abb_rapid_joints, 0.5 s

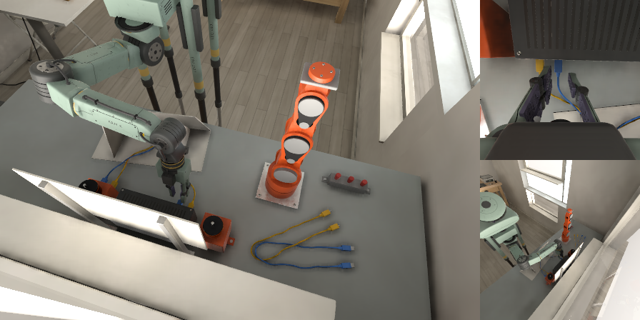R joints 15 108 -91 102 96 -84 85, 677 303 86, 21 1 -98, 2 -100 -1, 30. Torso joints 615. Base. Camera 952 566 860, -50 -12 -86, -28 96 3
MoveAbsJ [15.4,108.1,-91.0,101.8,95.8,-83.8,85.4], vmax, fine, tool0;
g_MoveTo 29.9;
Set_torso [615.1];
Set_base [0.0,0.0,0.0];

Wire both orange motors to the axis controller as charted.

MoveAbsJ [35.4,107.5,-77.8,117.2,90.2,-83.2,71.3], vmax, fine, tool0;
